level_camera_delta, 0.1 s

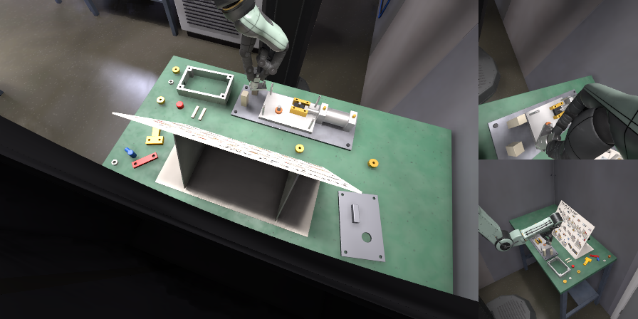R 41 441 430, -12 97 -23, 98 16 13, 3, tips 20 40 149, 21 69 150, 8 54 75, -13 52 67. Base. Camera 1405, -1 92 40, 100 1 0

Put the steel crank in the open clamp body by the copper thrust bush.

R521507493501484498497t501508498i501491497m500500500r500499500 B500500500
